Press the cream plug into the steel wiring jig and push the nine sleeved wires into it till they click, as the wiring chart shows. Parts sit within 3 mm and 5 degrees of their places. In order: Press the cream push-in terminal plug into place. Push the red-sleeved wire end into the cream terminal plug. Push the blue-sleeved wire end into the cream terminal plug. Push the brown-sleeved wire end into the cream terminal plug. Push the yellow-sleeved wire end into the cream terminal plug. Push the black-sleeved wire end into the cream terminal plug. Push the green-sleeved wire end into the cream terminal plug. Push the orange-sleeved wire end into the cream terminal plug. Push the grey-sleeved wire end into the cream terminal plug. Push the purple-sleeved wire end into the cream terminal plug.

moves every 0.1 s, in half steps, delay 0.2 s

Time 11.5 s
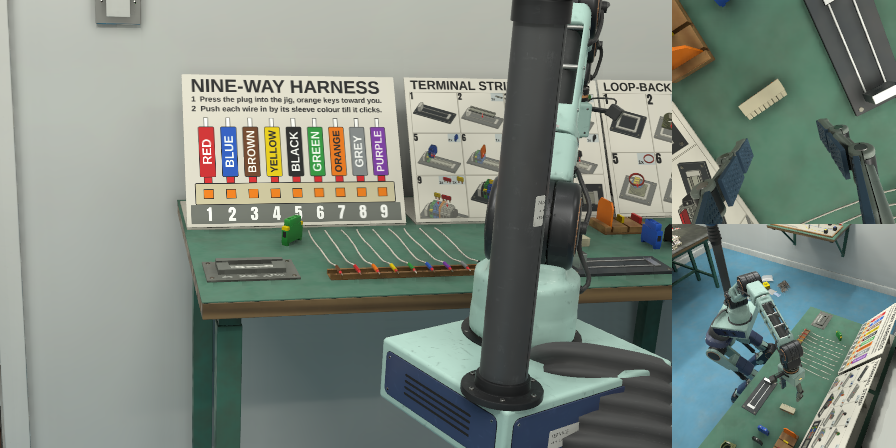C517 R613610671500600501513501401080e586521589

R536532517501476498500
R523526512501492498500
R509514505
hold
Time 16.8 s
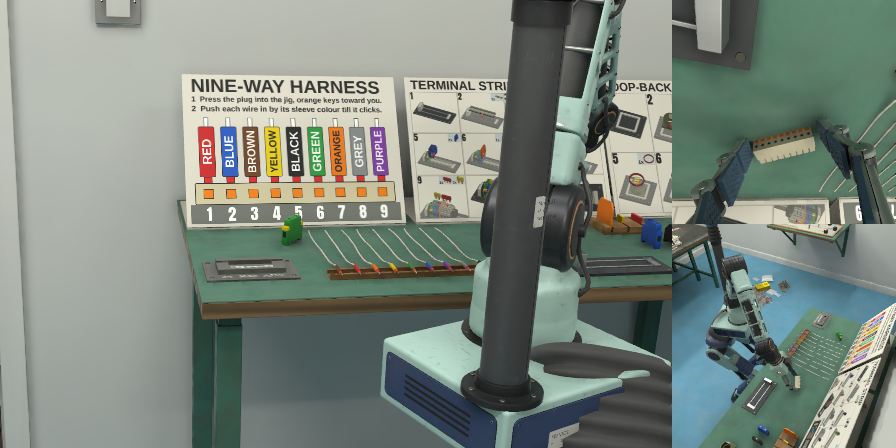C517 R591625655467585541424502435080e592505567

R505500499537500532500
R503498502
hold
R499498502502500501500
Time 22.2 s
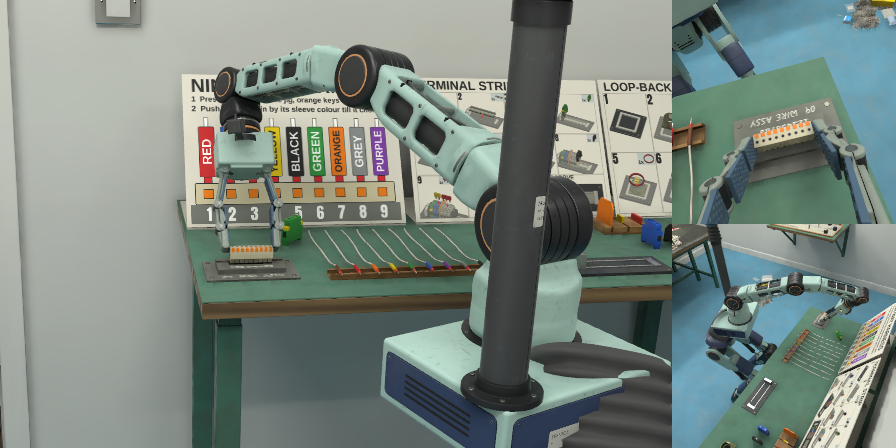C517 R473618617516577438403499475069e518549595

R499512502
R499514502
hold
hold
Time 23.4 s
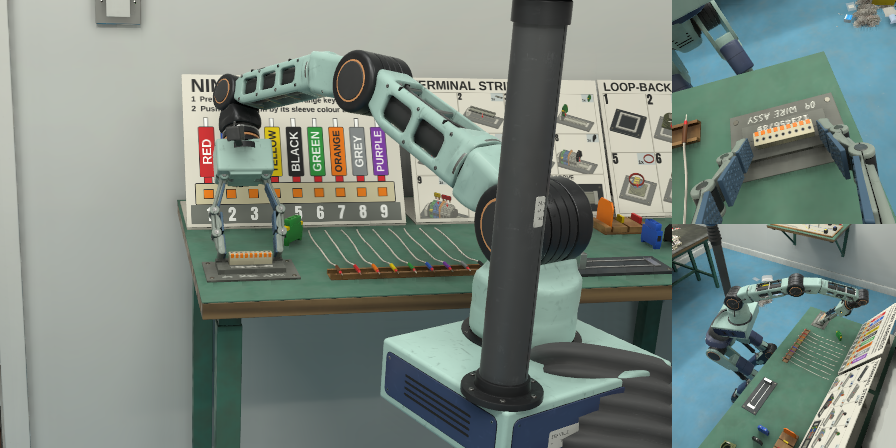C517 R473620618516577438403500475080e518550595

R523444500
R552434499
R587452499
R614478497498500499460
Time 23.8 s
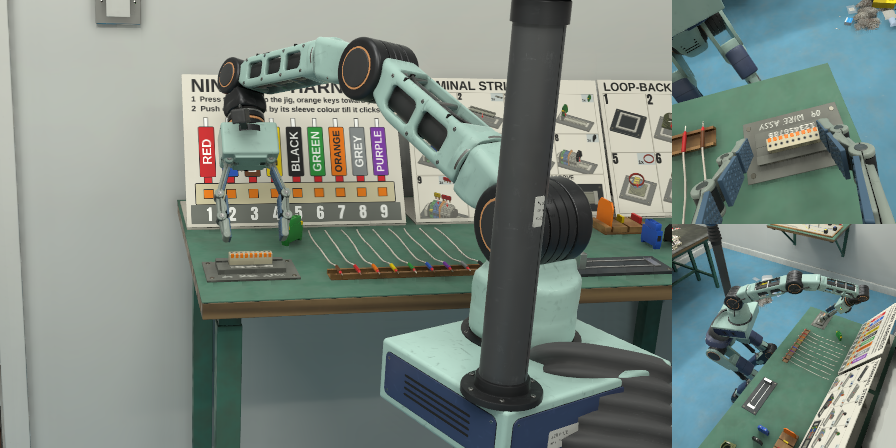C517 R478610618516577438403500475080e522541593

R626502497498500499460
R620516495498500499460
R604532495498500499460
R584544497498498499463
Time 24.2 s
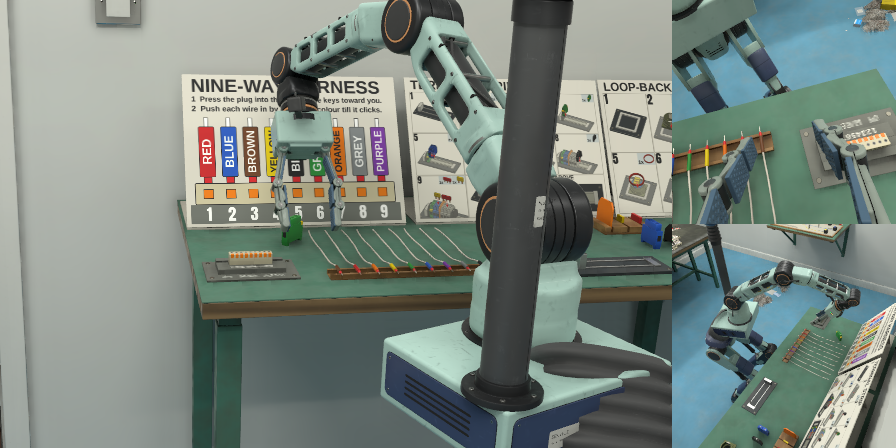C517 R503609616515577438403499476057e537525590

R555548498
R529548499e513508513
R510542499501500498500
R503532499
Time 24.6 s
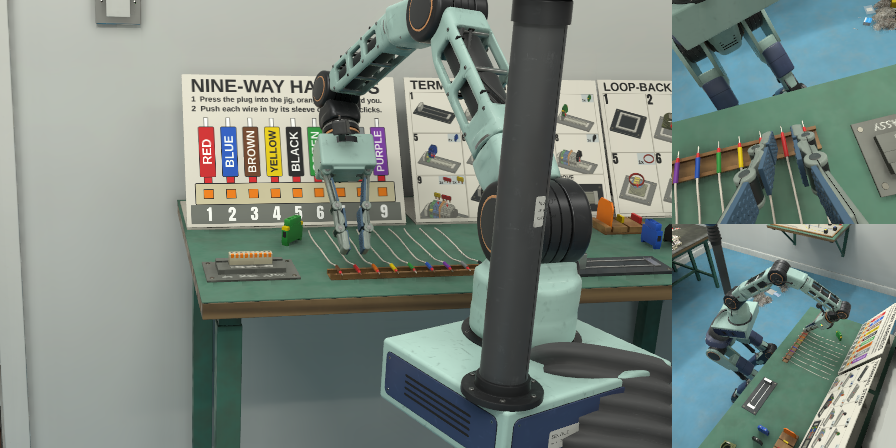C517 R516619616516576437403499475020e543524591

R500516500
hold
hold
R500500500500500500480
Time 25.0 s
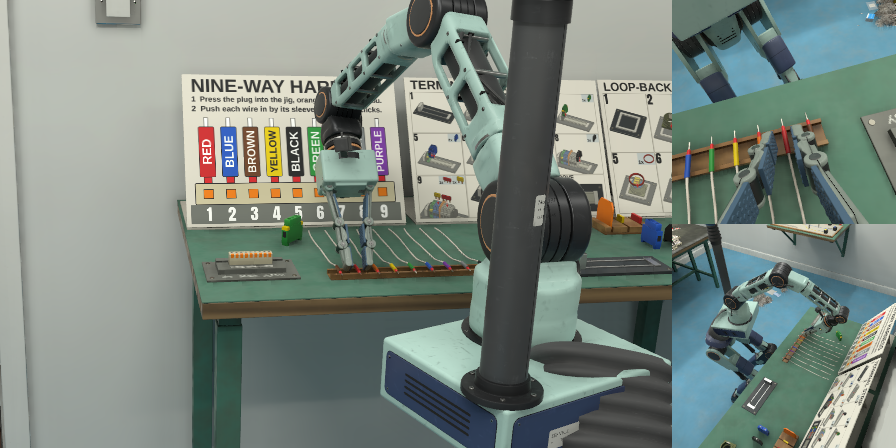C517 R517623615516576437403500475020e543526593

hold
hold
hold
R500496500
R497482501
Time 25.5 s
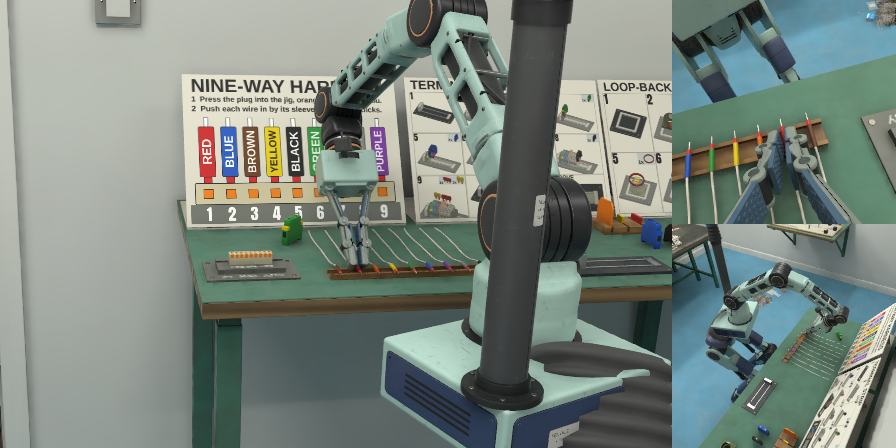C517 R517623615516576437403500475005e543526593

R496464500502498501500
R487444499507490511500
R476430497515480525500
R470432496522470537500
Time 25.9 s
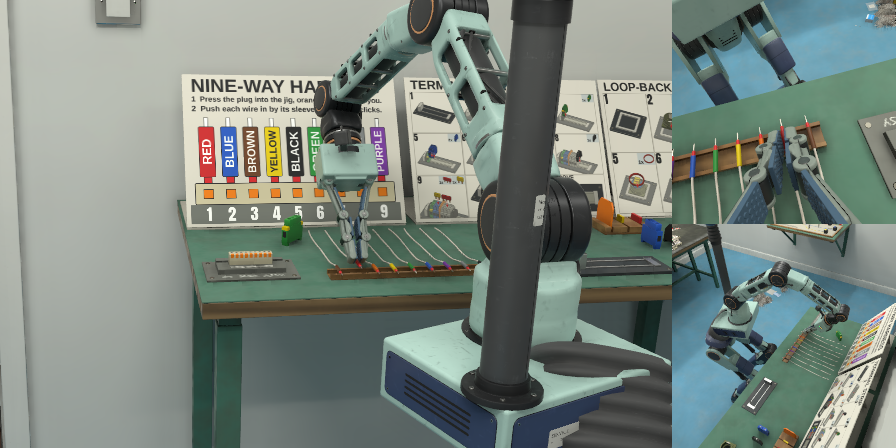C517 R515616615515578439404497472005e544521589

R467442496525464543500
R463454496528462547500
R458460496529462548500
R455466496529462548500
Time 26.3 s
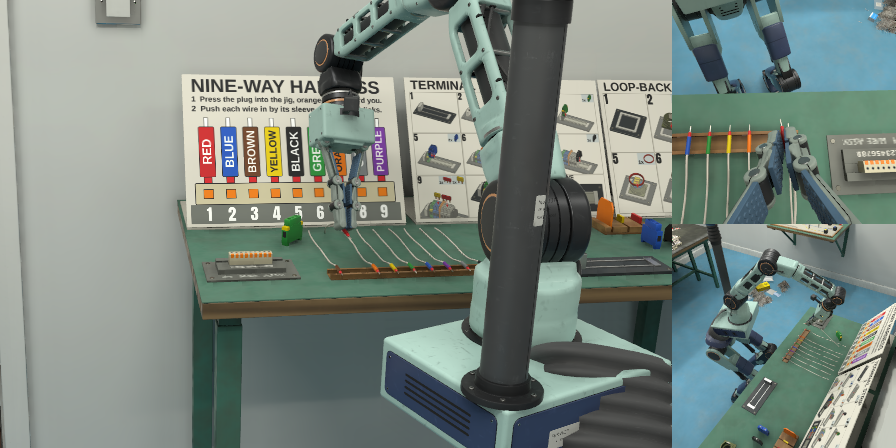C517 R509604615505589455415480451005e551507575

R454472495528462547500
R453478497528460547500
R454484498528462547500
R453490500528462550500
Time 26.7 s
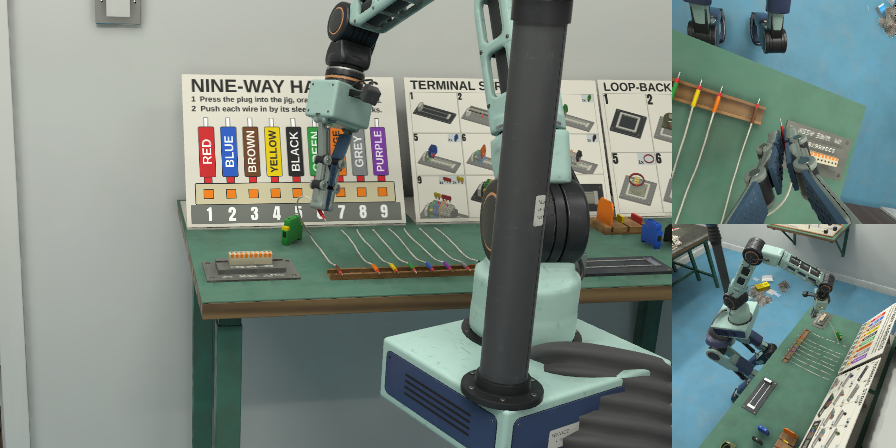C517 R498597614479595476448468420005e558498563

R454496498528462550500
R457502497529460548500
R459506499529462548500
R459514499528462550500
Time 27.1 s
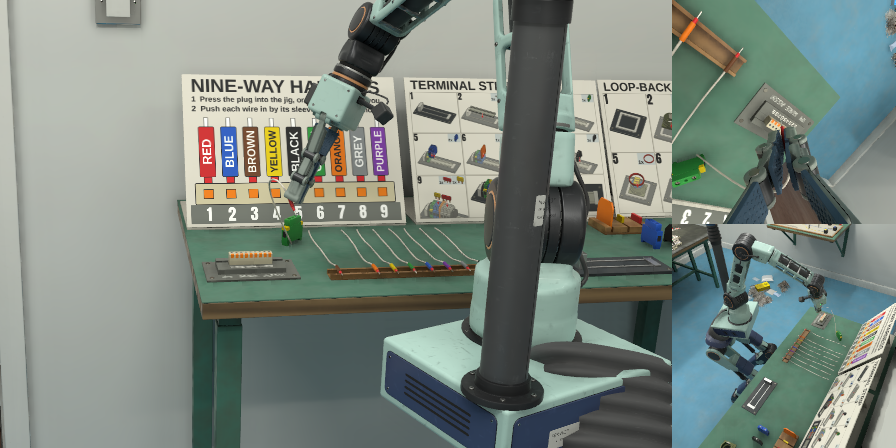C517 R490596614455588485480474406005e564496558

R460522501528462547500
R454534503523468540500e543542575
R451544501516476531500
R456546499510486518500
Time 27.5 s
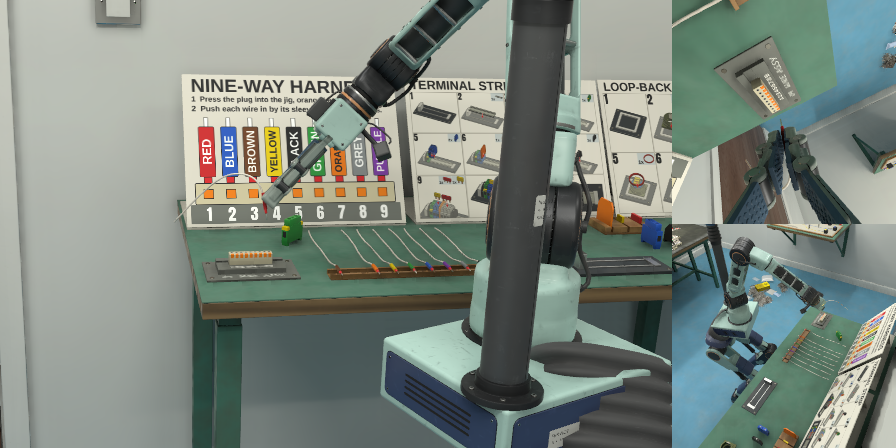C517 R481600614431571486514494401005e571501568

R464544497
R476536497
R489526498
R498512499
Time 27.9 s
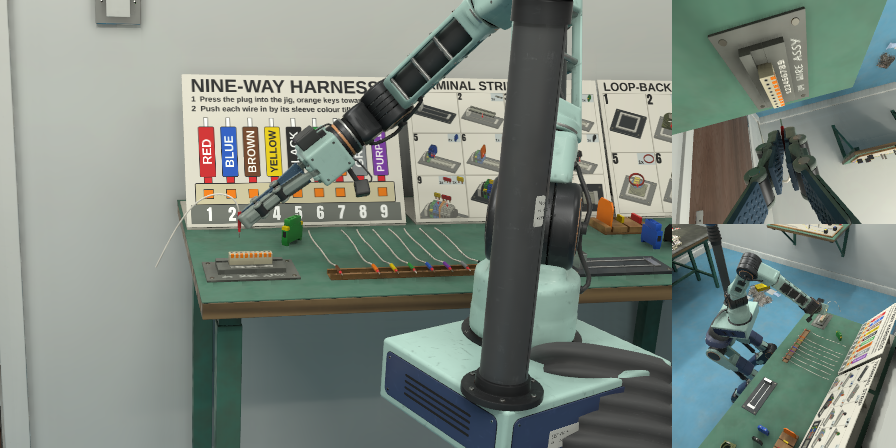C517 R472609614425564484523502403005e573509580

hold
hold
hold
hold
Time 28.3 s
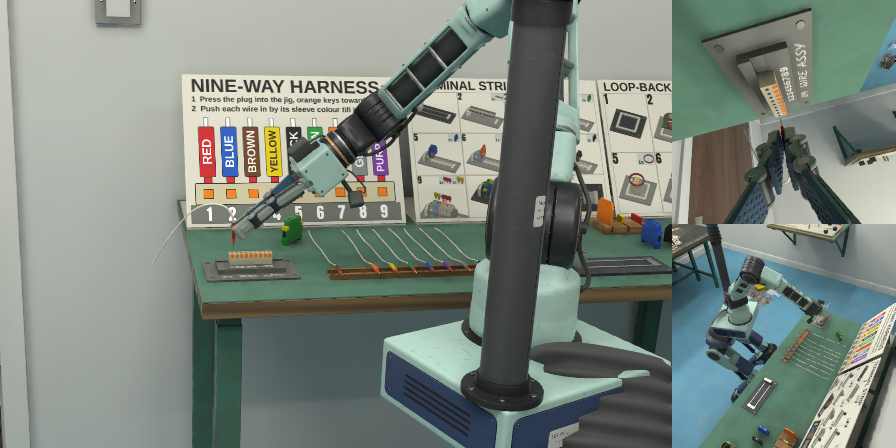C517 R471612614425564484522502403005e573510581

hold
hold
R497506501
R495510501
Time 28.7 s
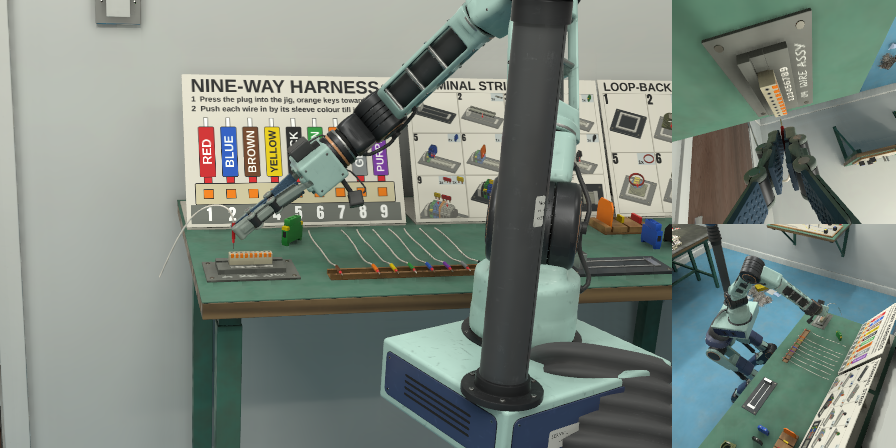C517 R471612614425564484522502403005e573510581

R496514500
R498518499
R499522497
R498522499
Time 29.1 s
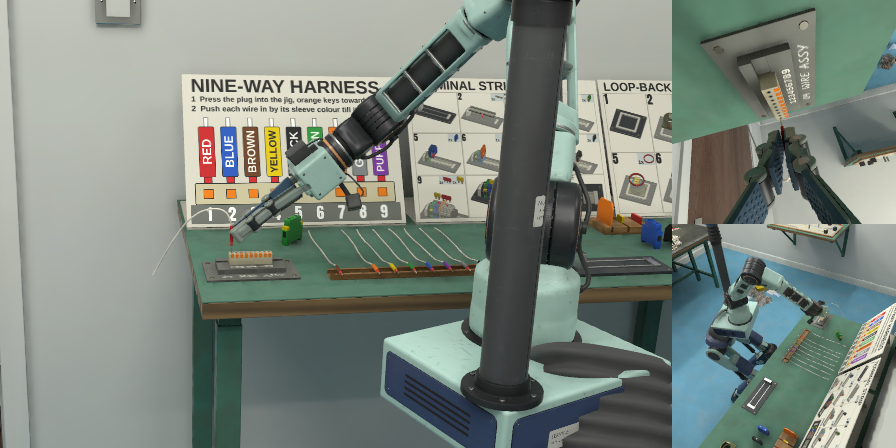C517 R470614614425564484522502403005e573512583

R500518500
hold
R500510500
hold
